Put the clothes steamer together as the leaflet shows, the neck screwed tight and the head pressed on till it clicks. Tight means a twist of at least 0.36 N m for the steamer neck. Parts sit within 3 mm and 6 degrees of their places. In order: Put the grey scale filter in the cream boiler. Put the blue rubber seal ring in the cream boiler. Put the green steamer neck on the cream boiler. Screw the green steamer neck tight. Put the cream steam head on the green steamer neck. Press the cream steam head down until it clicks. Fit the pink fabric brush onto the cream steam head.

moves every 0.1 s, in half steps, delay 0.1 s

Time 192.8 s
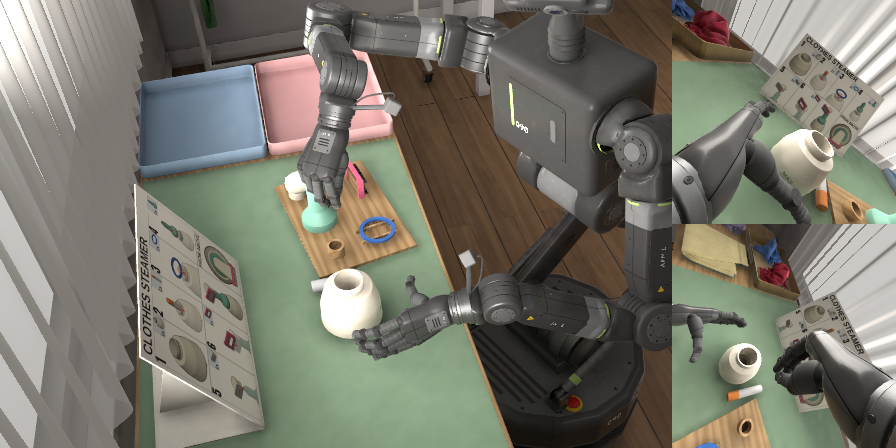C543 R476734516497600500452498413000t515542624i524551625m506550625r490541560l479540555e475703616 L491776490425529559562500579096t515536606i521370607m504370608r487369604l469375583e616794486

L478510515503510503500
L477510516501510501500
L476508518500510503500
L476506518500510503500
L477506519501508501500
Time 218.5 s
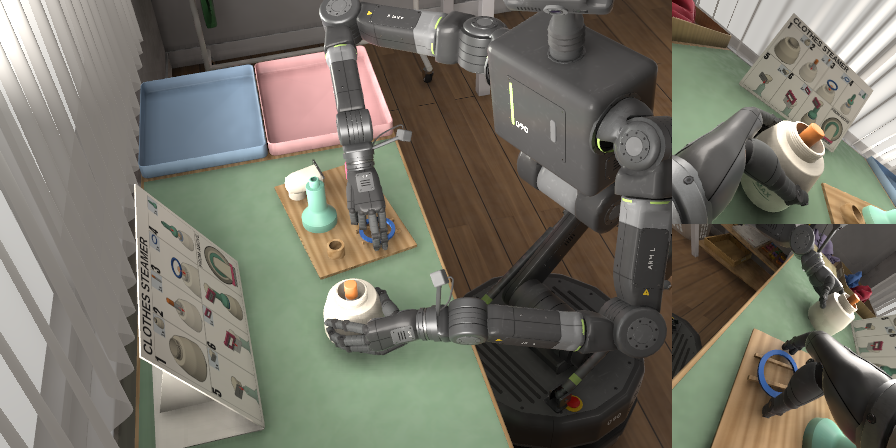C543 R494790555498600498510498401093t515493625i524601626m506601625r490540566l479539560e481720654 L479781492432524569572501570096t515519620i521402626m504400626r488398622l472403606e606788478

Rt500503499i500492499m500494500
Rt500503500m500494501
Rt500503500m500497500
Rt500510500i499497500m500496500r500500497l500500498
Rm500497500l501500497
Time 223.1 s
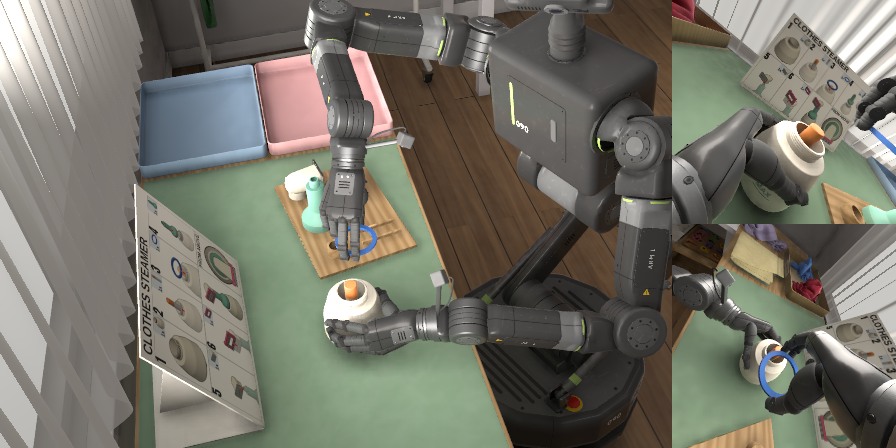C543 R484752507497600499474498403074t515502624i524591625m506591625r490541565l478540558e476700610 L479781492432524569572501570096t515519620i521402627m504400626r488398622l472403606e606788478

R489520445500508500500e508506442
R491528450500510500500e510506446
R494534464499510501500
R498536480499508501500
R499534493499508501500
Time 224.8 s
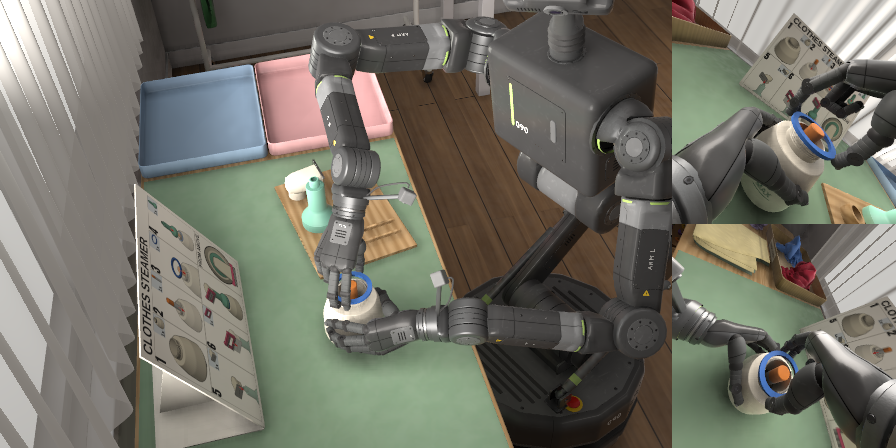C543 R481766492497600499460498409074t515502624i524591625m506591625r490541565l478540558e478705593 L479781492432524569572501570096t515519620i521402627m504400626r488398622l472403606e606788478

R501504501
R501506501
R501506501
R501506501
R500508500
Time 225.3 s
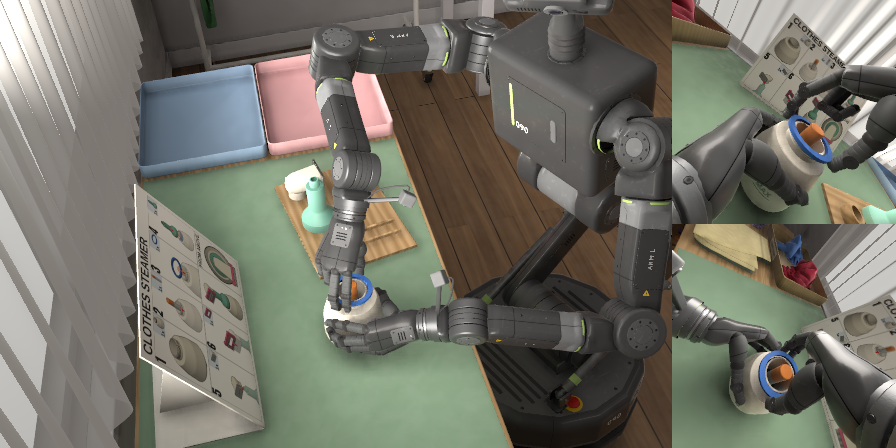C543 R481768492497600499460498409074t515502624i524591625m506591625r490541565l478540558e478706593 L479781492432524569572501570096t515519620i521402626m504400626r488398622l472403606e606788478

R500510500
R501508501
R501506501
R501506501
R500506500
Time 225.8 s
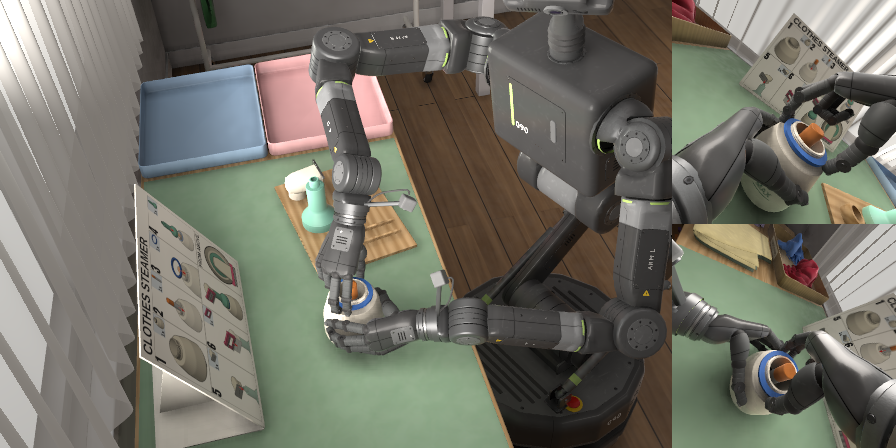C543 R481770492497600499460498409074t515502624i524591625m506591625r490541565l478540558e477707593 L479781492432524569572501570096t515519620i521402626m504400626r488398622l472403606e606788478

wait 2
Rt500502500
Rt500501500
Rt500499500i500501500m500501500
Rt500499500i500502500m500502500
Rt500498500i500503500m500503500
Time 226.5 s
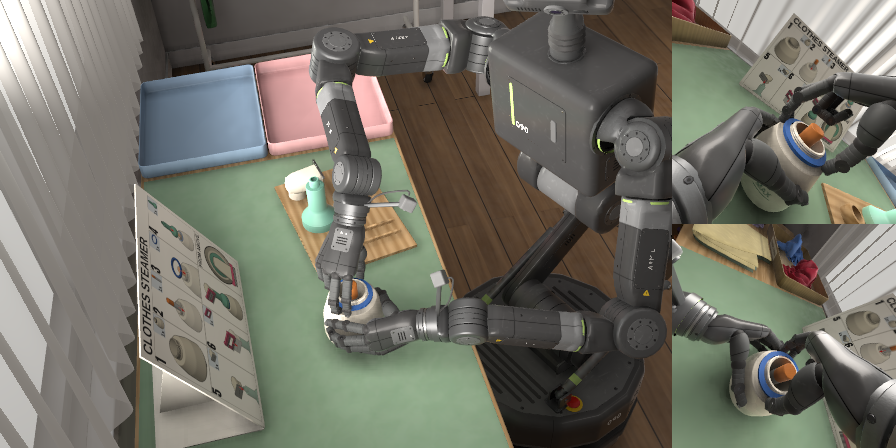C543 R481770491496600498460497409074t515501624i524590625m506590625r490541565l478540558e477708593 L479781492432524569572501570096t515519620i521402626m504400626r488398622l472403606e606788478

Rt500497500i500503500m500504500
Rt500494500i500506500m500508501
Rt500492500i500506500m500507500r500500501l500500501
Rm500505500
Rt500499500m500502500
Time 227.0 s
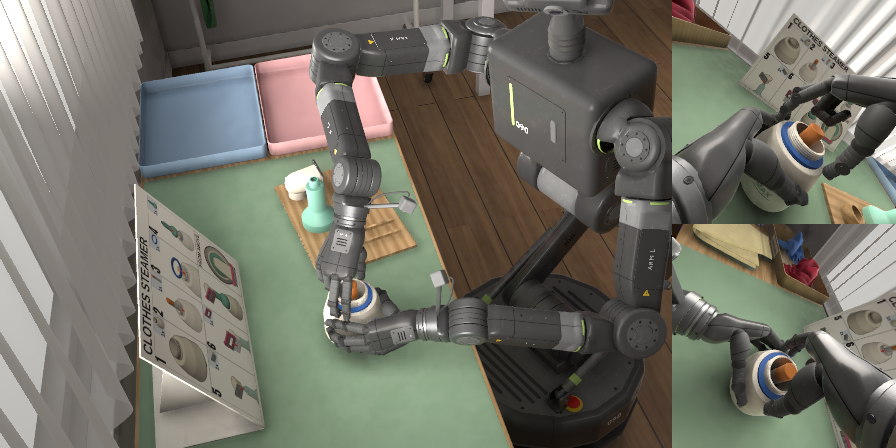C543 R481771491497600499460498409088t515494624i524598625m506597625r490541565l478540558e477708593 L479781492432524569572501570096t515519620i521402627m504400626r488398622l472403606e606788478

Rl501499501
Rt500502500
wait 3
R501494501
R501490501
R500482503e503484500
R500476503
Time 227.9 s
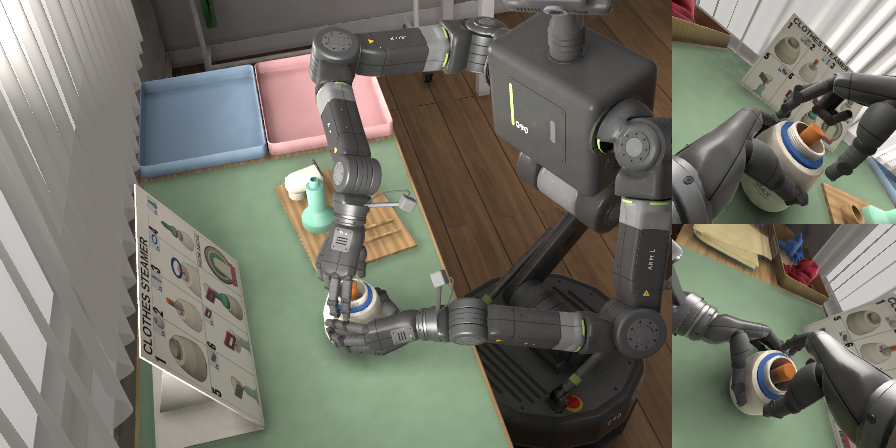C543 R481770492497600499460498409091t515494624i524599625m506599625r490540566l479539560e477708593 L479781492432524569572501570096t515519620i521402627m504400626r488398622l472403606e606788478

R500470503
R500470503
R500478503
hold
R500496500
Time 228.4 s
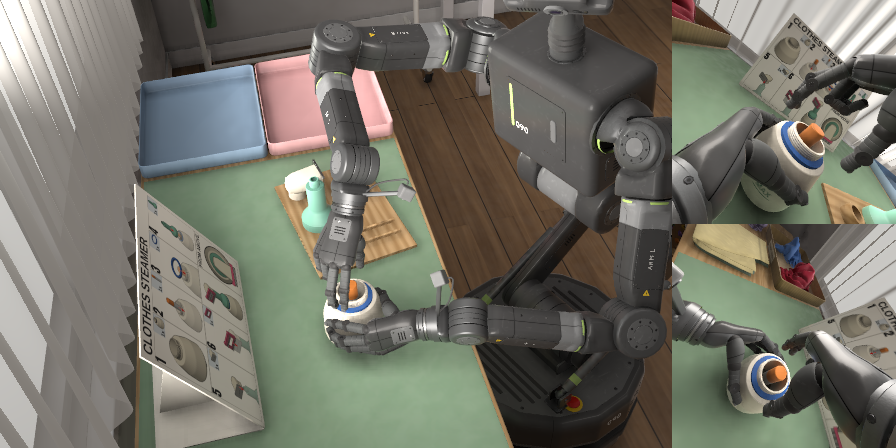C543 R481764492497600499460498409091t515494624i524599625m506599625r490540566l479539560e478704594 L479781492432524569572501570096t515519620i521402626m504400626r488398622l472403606e606788478

hold
hold
R503492503500496500500t500508500i499494500m500494500
R503484503500490500500t500513500i499489500m500488500
R500472506500488500500t500513500i500488500m500488500
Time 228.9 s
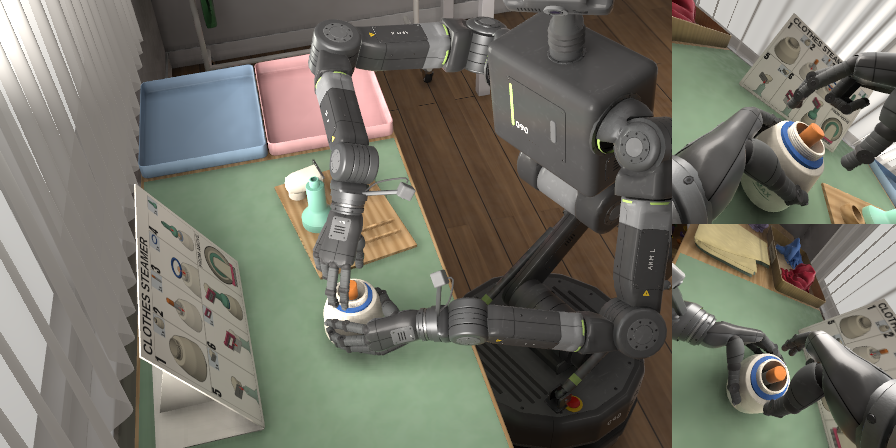C543 R481763492497600499461498408083t515498624i524595626m506596625r490540566l479539560e478704594 L479781492432524569572501570096t515519620i521402627m504400626r488398622l472403606e606788478

R498466510500486500500t500506500i500495500m500495500
R498462516500486500500t500504500i500495500m500496500
R498460524500484500500t500506500i500498500l500500499
R495460535500484500500t500501500m500498500
R492460544500482500500i500499500m500499500
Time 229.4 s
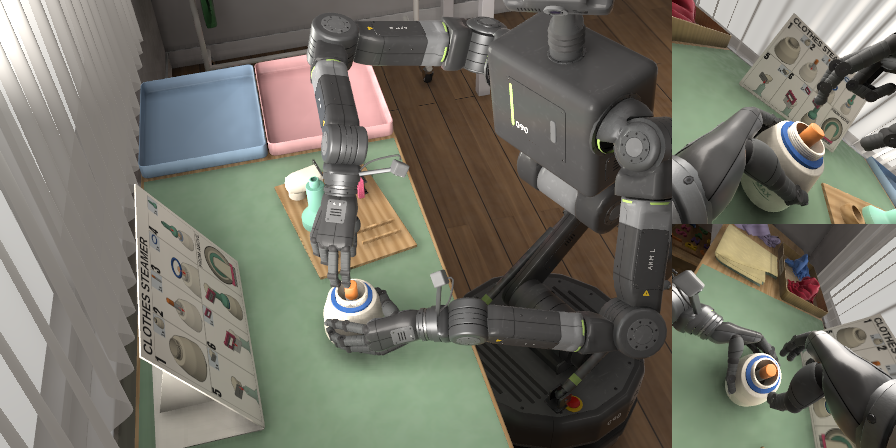C543 R480755496497600499473498404060t515511624i524585625m506585625r490540566l479539559e477702598 L479781492432524569572501570096t515519620i521402627m504400626r488398622l472403606e606788478

R487466551500482500500e493494551
R486468558500480500500
R484472562500480500500l500500501
R484478568501480499500
R483480572501480499500
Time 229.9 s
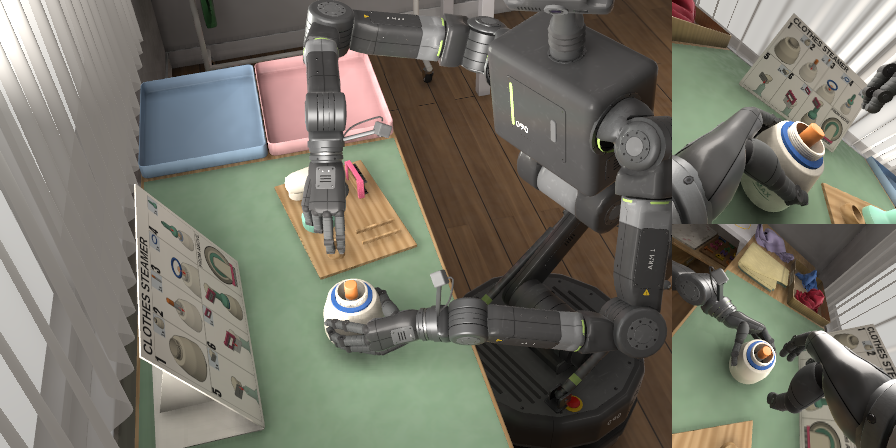C543 R477747510497600498490497401061t515509624i524584625m506585625r490540566l479539560e475702612 L479781492432524569572501570096t515519620i521402626m504400626r488398622l472403606e606788478

R481480576500480500500
R480484580500480500500e503512569
R481490584501480499500e505514569
R481492584501480499500e508514567
R482496583501480499500
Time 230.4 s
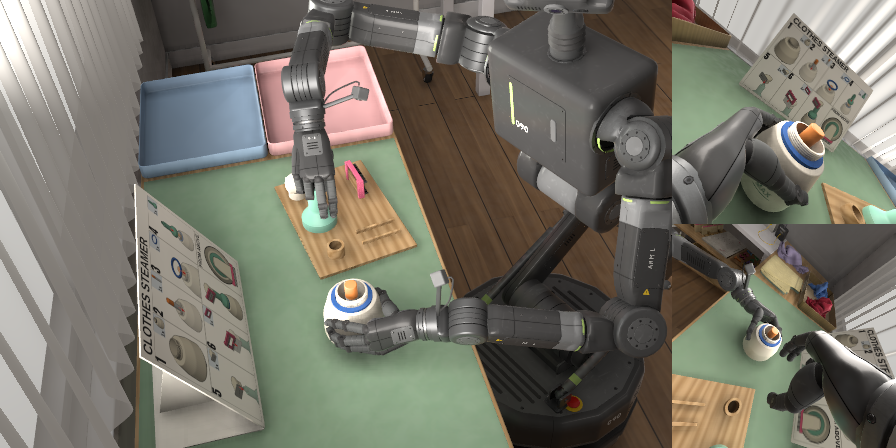C543 R472744531497600497508497400061t515509624i524584625m506585625r490540566l479539560e475705630 L479781492432524569572501570096t515519620i521402627m504400626r488398622l472403606e606788478

R482498583500480500500
R482504583500480500500
R481510582501482499500
R483514575501482499500
R484526568503482500500
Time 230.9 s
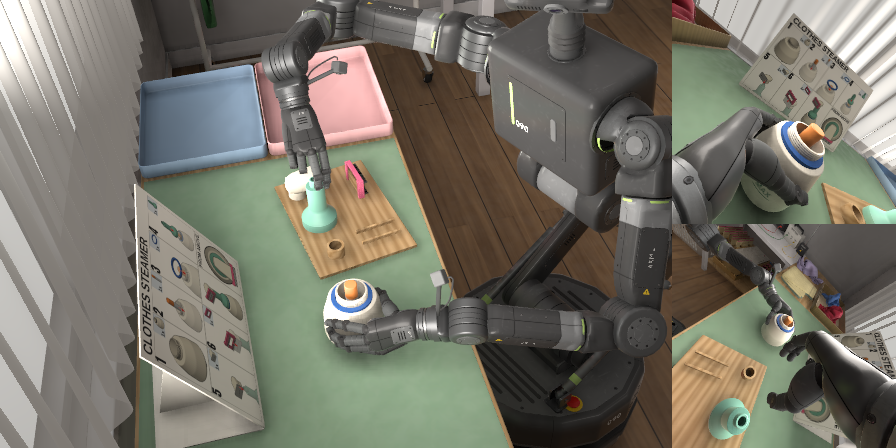C543 R467745552498600497524497403061t515509624i524584625m506585625r490540566l479539560e478711646 L479781492432524569572501570096t515519620i521402626m504400626r488398622l472403606e606788478

R487534562501482501500e516518540
R490544554500484500500e513516531
R492550544500486500500e512516527
R495554530501486499500
R497556520501488499500
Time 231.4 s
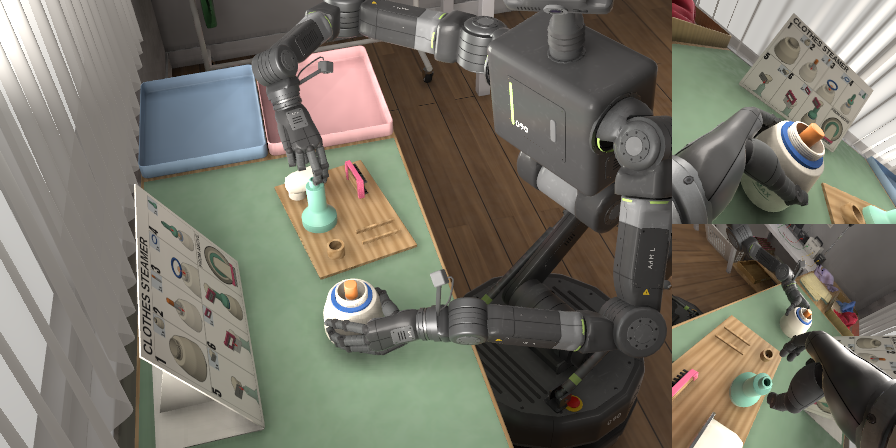C543 R463756566498600496538497408061t515509624i524584625m506585625r490540566l479539560e482716655 L479781492432524569571501570096t515519620i521402626m504400626r488398622l472403606e606788478

R498550510500490500500
R498546507501494501500
R498538504
R499532501
R501524499
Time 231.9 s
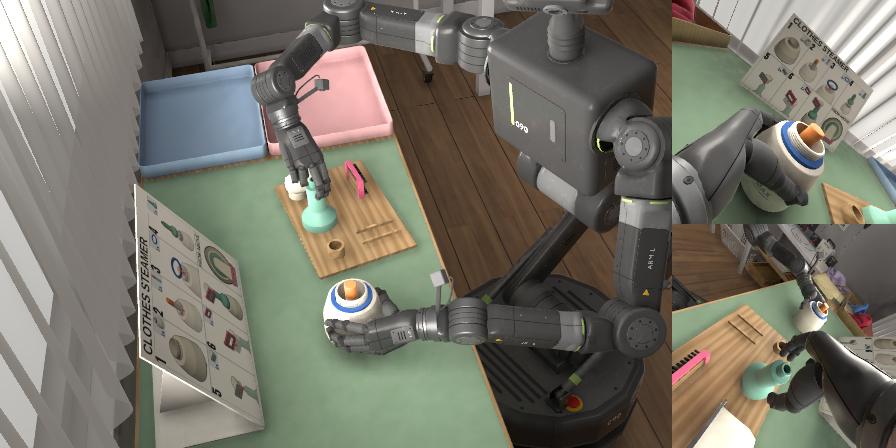C543 R462768569499600497544498410061t515509624i524584625m506585625r490540566l479539560e482720656 L479781492432524569571501570096t515519620i521402627m504400626r488398622l472403606e606788478

R504518499
R504508499
R501502499
hold
hold
hold
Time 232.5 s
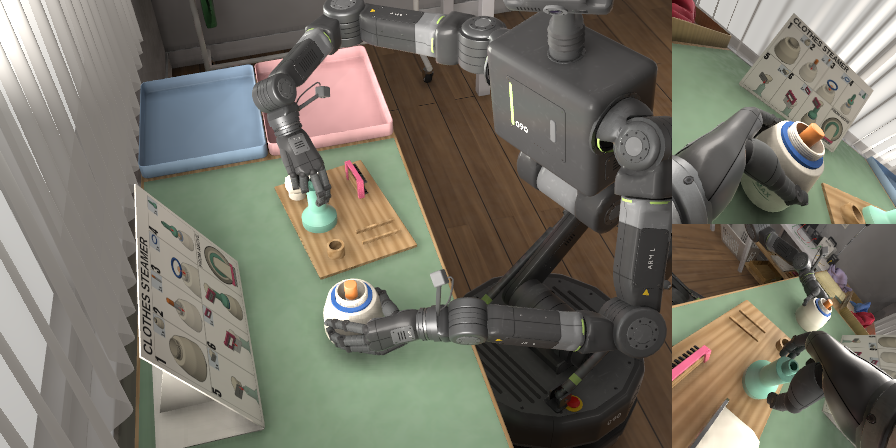C543 R462772569499600497544498410061t515509624i524584625m506585625r490540566l479539560e482722656 L479781492432524569571501570096t515519620i521402626m504400626r488398622l472403606e606788478

Rt500506500i500495500m500494500
R504496496t500512500i500489500m500489500
Rt500512500i500488500m500488500
Rt500503500i500499500m500499500l500500499
Rt501507499i500497499m500497499r500500498l500501498
Rt501512498i500495499m500495498r500500497l501500497
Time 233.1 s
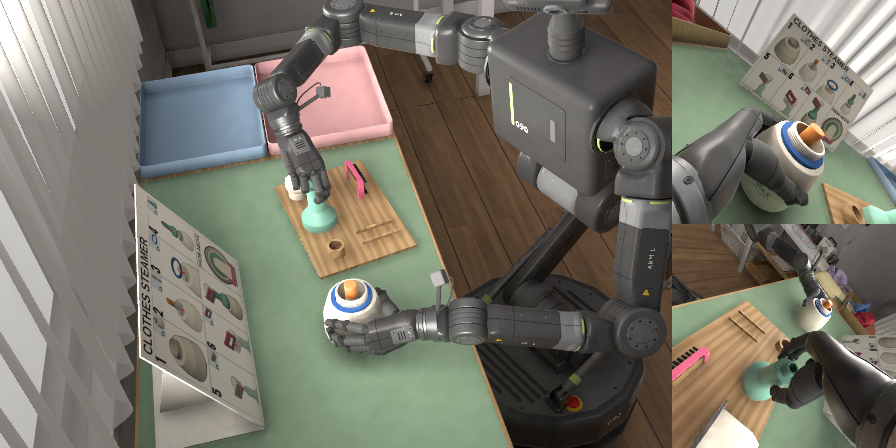C543 R463771568498600497544498410041t515519624i524575626m506575625r490540566l478539559e482722656 L479781492432524569571501570096t515519620i521402627m504400626r488398622l472403606e606788478

Rt501513498i499493499r500500497l501501497
Ri499494499m500495499r500500497
Rt501510498i499493499m500495499r500500497l501501498
Rr500500497l500500498
Rm500495499r500500497l500500498
Rl500500498
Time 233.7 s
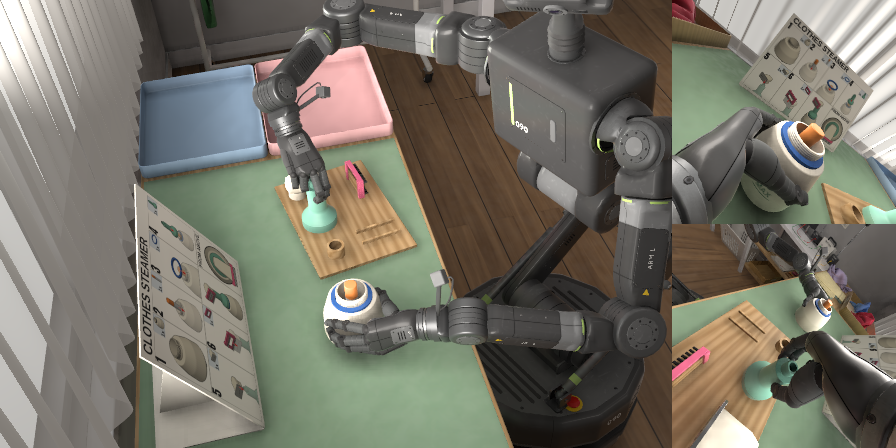C543 R463771568499600497544498410034t515524624i523573625m506572624r490541560l479540555e482722656 L479781492432524569571501570096t515519620i521402627m504400626r488398622l472403606e606788478

Rr500501497l500501498
hold
hold
R501496499t500511498r499501499l500501498
R501490499
R501484499
